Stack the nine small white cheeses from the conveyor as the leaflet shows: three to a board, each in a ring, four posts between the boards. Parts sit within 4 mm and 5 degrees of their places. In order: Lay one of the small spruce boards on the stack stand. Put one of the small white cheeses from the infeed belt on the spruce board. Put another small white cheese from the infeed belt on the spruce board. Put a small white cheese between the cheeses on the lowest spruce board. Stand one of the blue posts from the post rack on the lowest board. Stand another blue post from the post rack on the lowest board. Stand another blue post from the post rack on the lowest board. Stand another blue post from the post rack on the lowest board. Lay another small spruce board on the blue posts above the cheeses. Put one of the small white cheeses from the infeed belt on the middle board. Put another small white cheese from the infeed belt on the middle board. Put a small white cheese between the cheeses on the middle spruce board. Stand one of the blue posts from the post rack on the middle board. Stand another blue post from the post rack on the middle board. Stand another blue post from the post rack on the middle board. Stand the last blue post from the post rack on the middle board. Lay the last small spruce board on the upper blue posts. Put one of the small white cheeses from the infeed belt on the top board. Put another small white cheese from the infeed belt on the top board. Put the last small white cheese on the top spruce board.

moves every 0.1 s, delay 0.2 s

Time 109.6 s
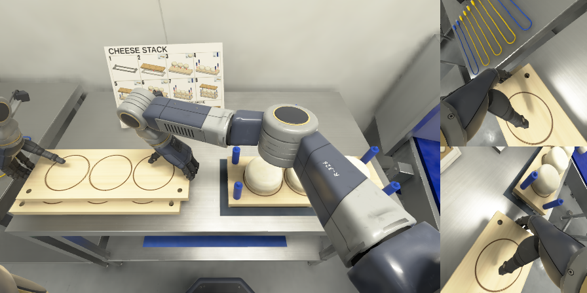C552 R464634339461592500592539499096t515488623i521612621m504613623r488612620l472605602e531572314 L371634338539592500592461500096t515513623i521388621m504387623r487388620l472395602e376549263 E500552

Ri499485504m500484502r501489503e495497499 Li500516505m500516502r500510503
Ri499485504m500484502r501489503 Li500516505m500516502r500510503
Ri499485504m500484502 Li500516505m500517502r500510502
Ri499485504m500483502r501489503 L513499501i500517505
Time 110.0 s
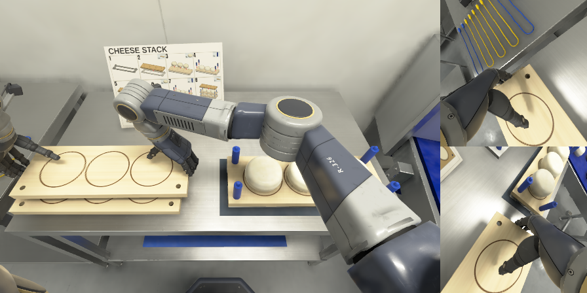C552 R464629339462592501592538499096t515488623i521609623m504610625r487609621l472605602e531569314 L370629338539592500592461500096t515512623i521390623m504389624r487391621l472395602e376547262 E500552

R492496495i499484504 L513497501m500517502r501510502
R492487495m500482502 L514489501i499517505m500517502
R493476496i499483504r500489502 L515479501i499518505m500518502r501510502e502490501
R498466496m500482502 L521468501
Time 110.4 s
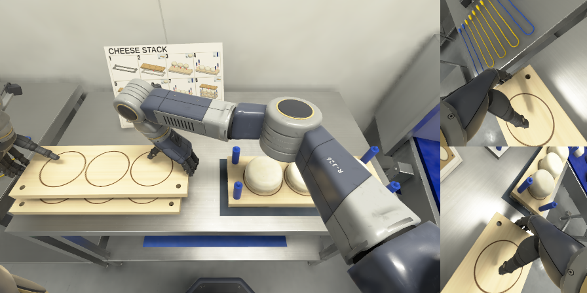C552 R465629339462593501593538499096t515488623i521608623m504609625r488608621l472605602e531570314 L370628338538592500592462500096t515512623i521392623m504391625r487393621l472395602e376547262 E500552

R505461496m500482502r500489502 L528464501i500518505m500518502e502490499
R517467496m500481502r501489502e521485506 L541471500e499504499
R528478497i500484504e534481507 L552481500e499508504
R535488497e541476506 L559491501r500508503e500505506
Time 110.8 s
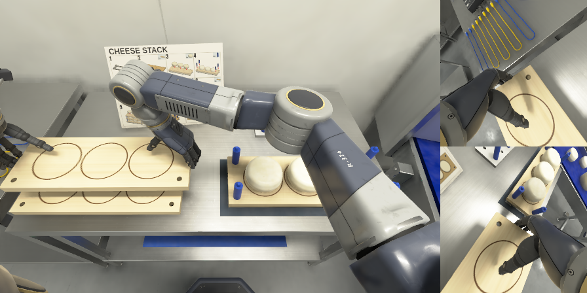C552 R468617339463593501593537499096t515488623i521607623m504608625r487607621l472605602e535564316 L373616338538593500593462501096t515512623i521393624m504392625r488394621l472395602e377542260 E500552

R537495496m500481501e544475502 L562497501i499518504m500518501
R537498496m500480501e542476498 L562499500e503512520
R537498496499499504500e541480495 L562499500
R537497496r501489503e540489493 L561500500
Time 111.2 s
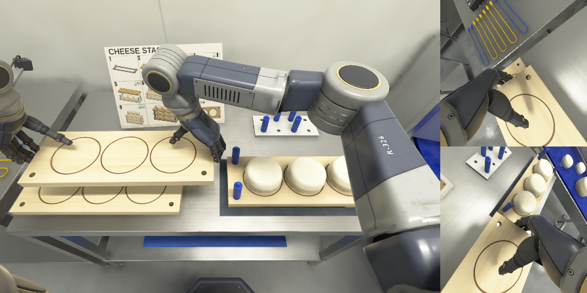C552 R486612339462593501593538499096t515488623i521607623m504608625r488607621l472605602e553555318 L391611338538593500593462501096t515512623i521394624m504393625r487394622l472395602e377543262 E500552

R537497497m500480501e540496491 L561500499i500519505r500508501
R538498497e539499489 L562499499
R538498497m500479501r500489503e537501487 L562499499m501519501
R537498497e537501484 L561500499e514511532
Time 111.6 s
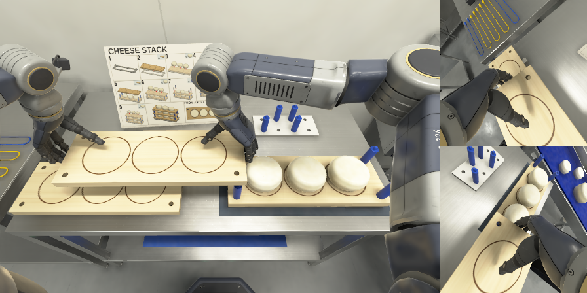C552 R507611339462593500593538500096t515488623i521607623m504608625r488607622l472605602e573548315 L411611338537593500593463501096t515512623i521393624m504393625r487394622l472395602e379544270 E500552

R536498497e535500482 L561500498r501506502e517514534
R536498497i499485504e534500480 L561499498e521510535
R536499497e532501478 L561499498e525505536
R536499497m500478501r501490502e530501476 L561499498m500518501r500506501e529503536
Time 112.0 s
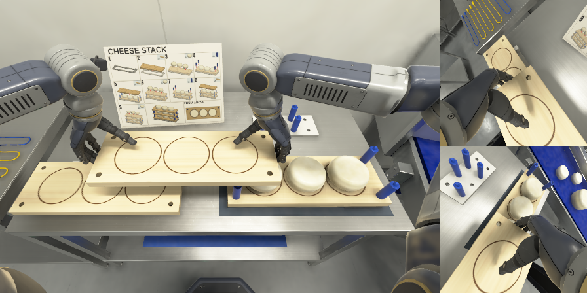C552 R528611338462593500593538499096t515488623i521607623m504608625r487607622l472605602e591547306 L432611338537593500593463501096t515512623i521394624m504394625r488394622l472395602e384546282 E500552

R536499498e528501475 L561499498i499518504r500505501e532504535
R536499498i499484504e525502474 L561499498e534505534
R536499498e523502474 L561499497e536505531
R535499498e520502474 L560499497i498518504e540505530
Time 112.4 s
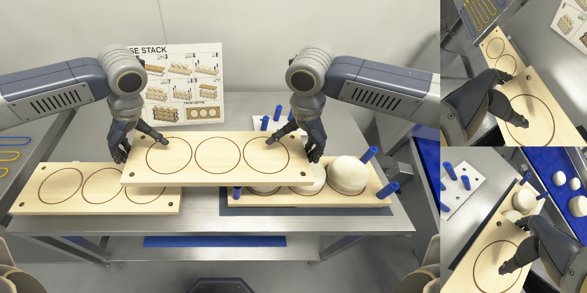C552 R548611338462593500593538499096t515488623i521607624m504608625r487607622l472605602e606547294 L453611338537593500593463501096t515512623i522394624m504394625r488394622l472395602e395547296 E500552

R534498498500499503500m500477501e518502475 L560499497r500504501e541505527
R534499498e515503475 L560499497m500517501e542505525
R534499498500499504500e513503476 L560499497500500495500r500503501e545505522
R534499498e512503477 L560499497r500503500e546505518
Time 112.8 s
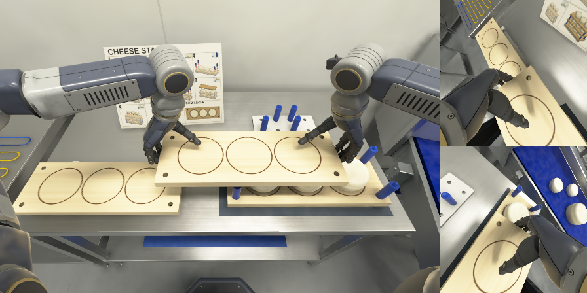C552 R567611338462593500593538499096t515488623i521607624m504608625r487607622l472605602e616546281 L471611338537593500593463501096t515512623i521395624m504395625r488395622l472395602e410548308 E500552

R534499498m501476501r501490502e509504480 L560499497i499517504r500503500e548504516
R534500498e508505482 L560499496r500502500e549505512
R532501499e506505485 L558499496m500516502e549505509
R527503499e504505489 L554501496e546506506
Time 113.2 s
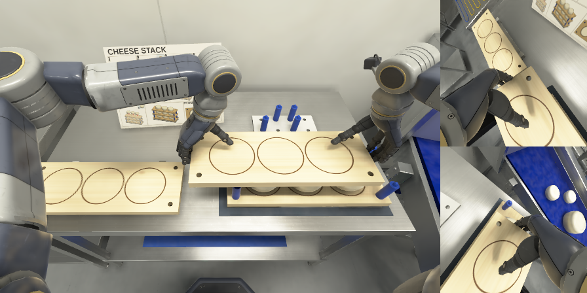C552 R591611338462593499593538499096t515488623i521607624m504607625r487607622l472605602e621547269 L495612338537593500593463502096t515512623i521395624m504395625r487395622l472395602e428549316 E500552

R521504499 L547503496e541507503
R510506499m500475501r500490501 L536504496r500501501e530506501
R500506500500499503500 L526504496500501495500i500516504m500516501
R491504500 L517502496
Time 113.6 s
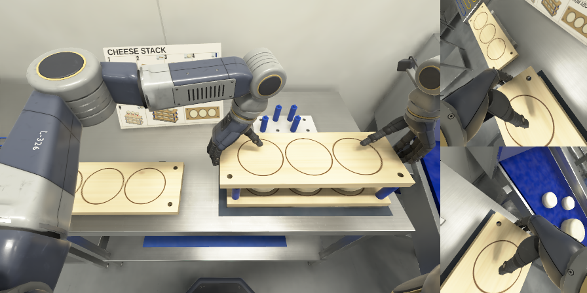C552 R609612337462593499593538499096t515488623i521607624m504607625r488607622l472605602e623548261 L513613338537593500593463502096t515512623i521395624m504394626r487394621l472395602e446551318 E500552

R487501500r501491502 Lm500515501
Ri500485504
Ri500485504 Lr500501500
Rm501475501
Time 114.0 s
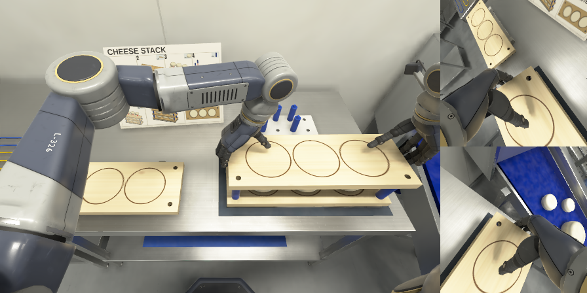C552 R613614337463593499593537499096t515488623i521607624m504607625r487606621l472605602e624549261 L517615337538593500593462502096t515512623i521395624m504394626r487394622l472395602e449552318 E500552

Rr501492503
hold
Lm501515501
Lr501500500
Rr500492502 Li499515503
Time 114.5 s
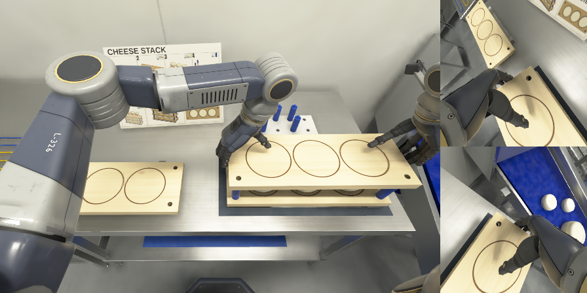C552 R613614337463593499593537499096t515488623i521606624m504607625r488606622l472605602e624549261 L517615337538593500593462502096t515512623i521395624m504394626r487394622l472395602e449552318 E500552

Rm500475501 Lm500514500
Rr500493502 Li499514503
Rm500474501 Li499513503
Rr500493501 Lm500514501r499500500
Li499512503
hold
Li500511503
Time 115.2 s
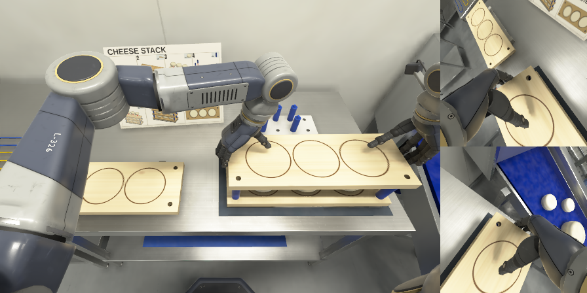C552 R613614337463593499593537499096t515488623i521606624m504606625r487606622l472605602e624549261 L517615337538593500593462502096t515512623i521394624m504394625r488393621l472395602e449552318 E500552

Rr501494501
R485502500500499504500r501495501 L511498497i500511503m500515502
R484506501 L510501498500501497500
R484506501501499505500 L509502498i500511503
R484503501 Lr500502501
R485501500r500496502 Lm500517502
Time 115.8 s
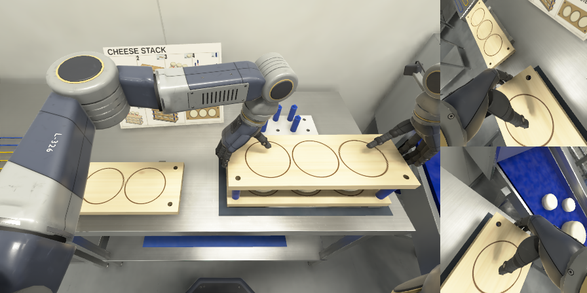C552 R613615338462593499593538499096t515488623i521606624m504606625r488606622l472605602e624550261 L517615338538593500593462501096t515512623i521393624m504392625r487392621l472395602e450552318 E500552

Li499511503
Ri499485503m500475500 Lr500503501
Lm500518502
R486501500r500496501 L511499497
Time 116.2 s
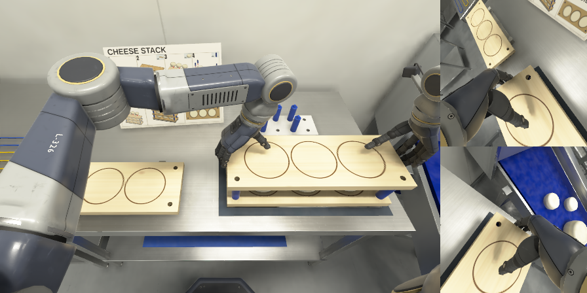C552 R612616338461592500592539499096t515488623i521606624m504606625r488606622l472605602e624551261 L517616338537593500593463501096t515512623i521392623m504392625r487392621l472395602e450552318 E500552

R486503500499499503500 L511502498499501497500i500510503r500504501
R486506501498499504500i499485504r500496500 L511504498m500519502
R486507501499499504500 L511505497499501496500
R486508500 L511506496
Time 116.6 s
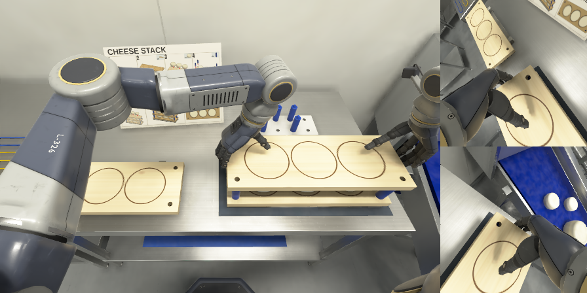C552 R612617338462592499592538499096t515488623i521606624m504606625r487606622l472605602e624551261 L517617338537593500593463501096t515512623i521392623m504392625r487392622l472395602e450553318 E500552

R485507499i500485503r501497501 L510505496m500519502
R485505499 L510503496m500520501r500504501
Li500509502
R485503500i499485504 L511501497
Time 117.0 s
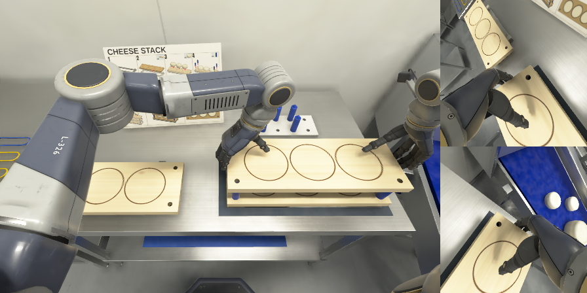C552 R613620338461592498592539499096t515488623i521606624m504606625r487606621l472605602e624553262 L517620338537593499593463502096t515512623i521393623m504392625r487393622l472395602e451555318 E500552

Rm500476501 L511501497m500519502
Rr500498501 Li500508502
R488502499i500486503 L509501497m500520502
R492502498 L505501497
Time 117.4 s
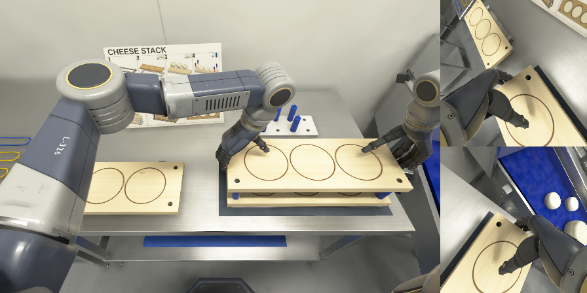C551 R613620338462593498593538499096t515488623i521606624m504606625r488606622l472605602e624553263 L517620339536593499593464501096t515512623i521393624m504393625r487393622l472395602e451555319 E500552

R496502498m501477501 L502501497
R497502498r500501500 L501500497i500505501
R497501498i499488503m500482500r500502499 L501500497m500516501r500499500
R497501498m500486500r500502499e500500500 L501500497i500500499m500513500r500497499
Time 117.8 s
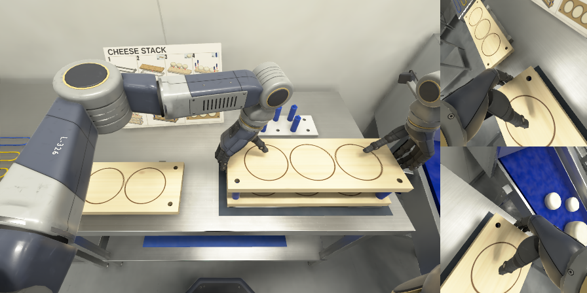C552 R614621338461592498592539499096t515488623i521601625m504601626r488604623l472605602e624553262 L516620338537593499593463501096t515512623i521396625m504397626r487396622l472395602e450555319 E500552

R498501497i499492502m500489500 L501500497i500498499m500511500
R498500497i500495501m500492500 L500500497i500496498m500509500
R500499498i500497500m500495500 L498498498i501495498m499507501
R503497498i500499500m499498500 L495496498i501493497m499506501
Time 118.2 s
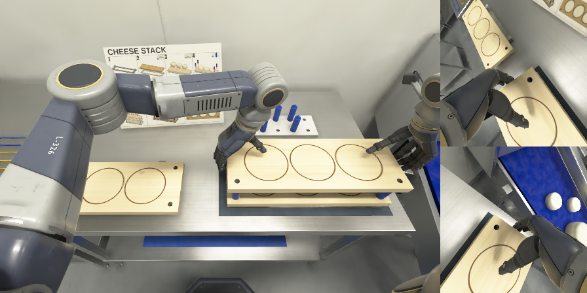C552 R616621337460592498592540499093t515488623i521596627m504595626r488606622l472605602e624553261 L515620338538592499592462501096t515512623i521399626m504400626r487394622l472395602e447555319 E500552

R503491498i500501499m499501500 L494491498i500494498m499503501e493492499
R501481498i500506499m499506500 L496482499i500496498m500500501
R493476500500499500500i500510498m500512499r500501500e498487503 L492477503500501500500t500502499i500495498m500495499r500498499l500498499
R479479505500498499500t500490495i500518493m500516496r500509495l501505497e496486510 L480480510500502500500t500511495i500488494m500485495r500489494l501493495
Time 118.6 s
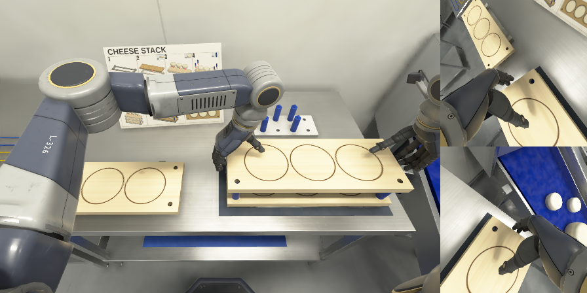C552 R617619337459591498591541500091t515488623i521594627m504593626r488606622l472605602e624553260 L513618338540592498592460501096t515512623i522397625m503405627r487393622l472395602e445553319 E500552

R471485507501494499500t500485492i500521489m501522489r500515490l499514489 L475486514501506501500t500516491i500480488m500475487r500485490l500488490
R476492506503488498500t499484490i500518488 L479493511503512502500t499515491i500483490
R484496504504484497500t498490493m500511493r500508494 L485497507503515503500t497508494i500489492m501486492r500492494
R486498503504483497500t500495496i500505495m500506496r500505496l499505495 L488497506503517503500t500504497i500496496
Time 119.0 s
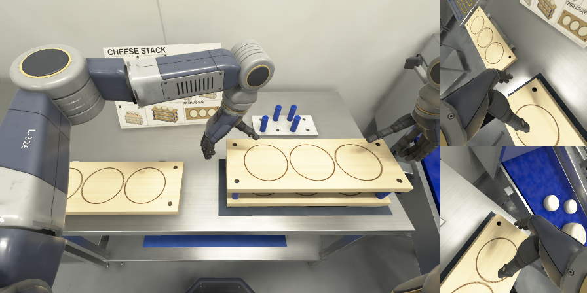C551 R611612339459591497591541502096t515483621i521608623m504608624r488611619l473607601e623548263 L508611341540592498592460498096t516519620i521391623m503394624r487387618l472391599e439549318 E500552

R485498503504483497500i500503497 L487497507504517503500l499496497
R483498503503483496500e499497502 L485499508504517503500r500499499
R481497504503483496500r500501500e499495502 L483499509503517503500l499496496
R480497504504483497500 L483498509503517502500l499496496
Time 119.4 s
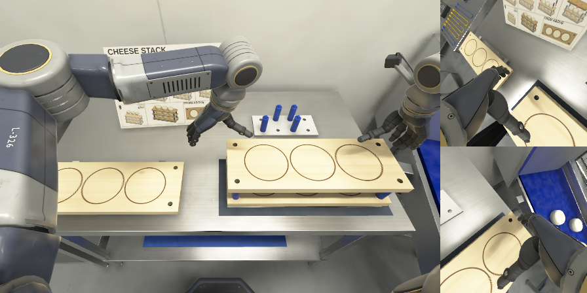C552 R604610341465593493590536526096t514470612i521623613m504623614r488623610l471620590e623548262 L501609345535594493590465474096t514530613i521377613m504376614r487376610l472385595e434547317 E500552

R480498504504484497500 L482498509504516503500
R480499504504484497500 L482499510504516503500e484493494
R478499505504483497500 L481499510504517503500
R477498505504483497500 L480499511504517503500
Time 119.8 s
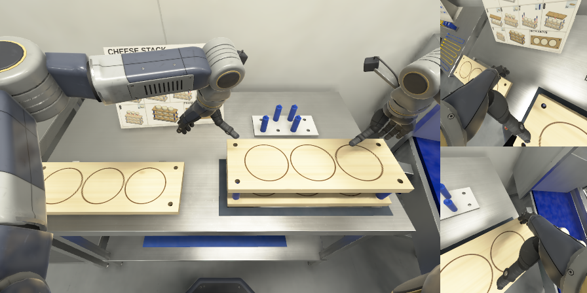C552 R596609343473596489580528553096t515469612i521624612m504624614r488625610l470621589e623547263 L493609350527596490580472447096t515531612i521377613m504376614r487375610l471379589e428545315 E500552

R477498505504483497500e497499508 L479499511503517503500
R476498505504483496500 L479499511503516502500
R476498504504483496500 L479499511504516502500
R477499505503484497500 L479499510504517503500
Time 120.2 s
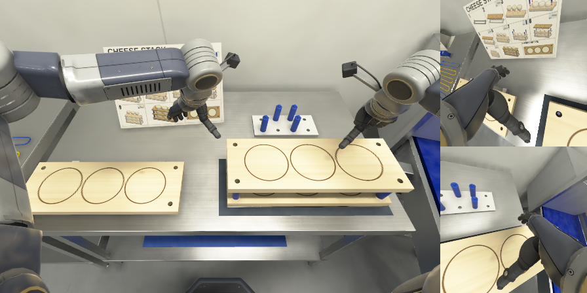C552 R586609346481598489564521574096t515469612i521624612m504624614r488625610l470621589e622547265 L484609355519597488564478426096t515531612i521377613m504376614r487375610l471379588e419543312 E500552

R477499505503484497500 L480499510504517503500e480498489
R476499505504483497500 L480499511503517503500e482498489
R477499504504483497500 L479499511503516503500e483499489
R477498504504483497500 L479499511504516502500
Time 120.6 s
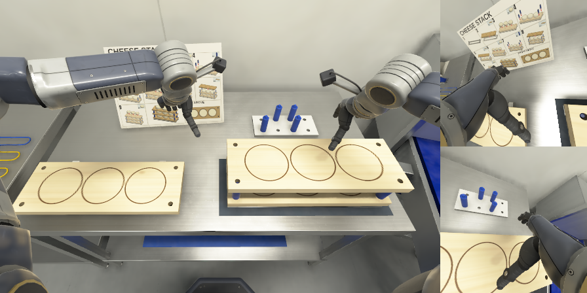C552 R576609349489599490543514589096t515469612i521624612m504624614r488625610l470621589e621548269 L475609360512599490543485411096t515531612i521377613m504376614r487375610l471379588e410542307 E500552

R478498504504484497500 L480499510504517502500
R480499504503486497500e496498509 L480499510504517503500
R484499503502489498500e496497508 L481498510504516503500
R490499501502493499500e498502505 L483499509503513502500
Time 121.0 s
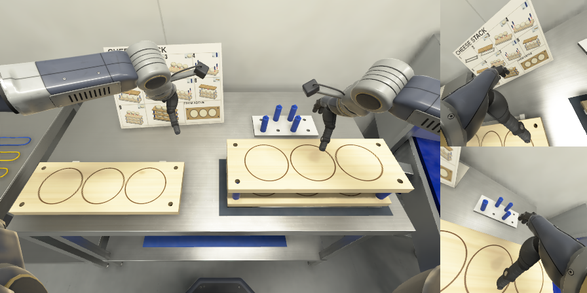C552 R567609352497600494519507598096t515469612i521624612m504624614r488625610l470621589e620549273 L466609366506600492519491402096t515531612i521377613m504376614r487375610l471379588e402543302 E500552

R494499500501496499500 L486499506502510502500
R498499500501498500500 L491500504501508501500
L495500502501505500500
L497499500
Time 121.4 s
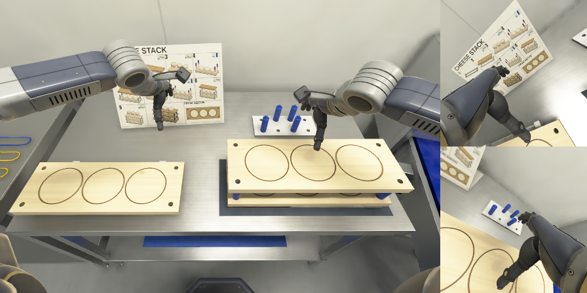C552 R562609353500600496507504600096t515469612i521624612m504624614r488625610l470621589e619549275 L459609370500600496498496400096t515531612i521377613m504376614r487375610l471379588e396545297 E500552

hold
hold
hold
hold
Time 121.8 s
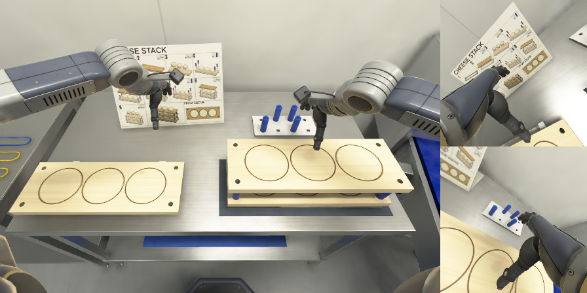C552 R562609353500600497506503600096t515469612i521624612m504624614r488625610l470621589e619549275 L457609371500600497494497400096t515531612i521377613m504376614r487375610l471379588e395546296 E500552

R499500499
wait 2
R499499498
hold
R500499499
B499499498
